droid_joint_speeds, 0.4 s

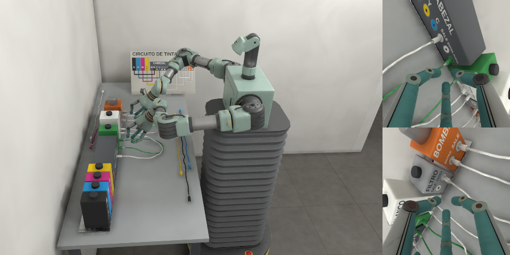R joints 86 55 -108 114 57 -71 -78, 584 -294 114, 64 -4 -77, -76 5 -64, 24, tips 0 -20 147, 17 10 146, -17 10 147. L joints 82 3 -101 90 72 -100 -50, 593 -61 114, 64 4 -77, 77 4 64, 24, tips 0 20 147, 18 -10 147, -17 -10 146. Torso joints 428. Base. Camera 473 1418 1181, -11 -82 -56, -99 10 4

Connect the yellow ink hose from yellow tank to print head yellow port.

[-0.01, 0.10, -0.02, 0.32, 0.24, -0.81, 0.97, 0.83, 0.000, 0.000, 0.000, 0.000, 0.000, 0.000, 0.000, 0.000, 0.000, 0.15, -0.01, -0.20, 0.34, 0.68, -0.69, 1.27, 0.83, 0.000, 0.000, 0.000, 0.000, 0.000, 0.000, 0.000, 0.000, 0.000, 0.000, 0.000, 0.000, 0.000]
